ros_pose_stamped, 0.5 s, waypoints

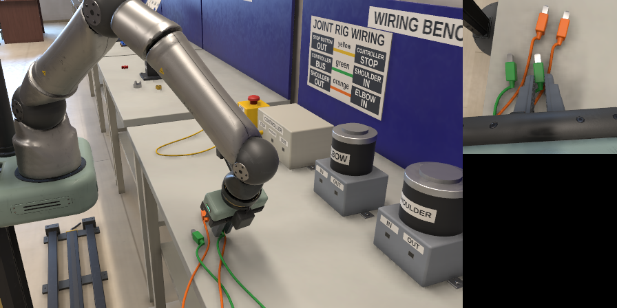R 360 -369 30, -10 50 -86, 98 19 0, 13. Base. Camera 129 -1089 524, 30 86 -40, 94 -33 -1
pose: {position: {x: 0.3599, y: -0.3686, z: 0.0296}, orientation: {x: -0.612, y: -0.745, z: -0.168, w: 0.205}}
gripper: {position: 0.0128}
base: {forward: 0.0000, left: 0.0000, turn_left: 0.000}

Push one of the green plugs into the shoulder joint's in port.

pose: {position: {x: 0.4154, y: -0.4064, z: 0.0696}, orientation: {x: -0.706, y: -0.698, z: -0.110, w: 0.046}}
gripper: {position: 0.0000}
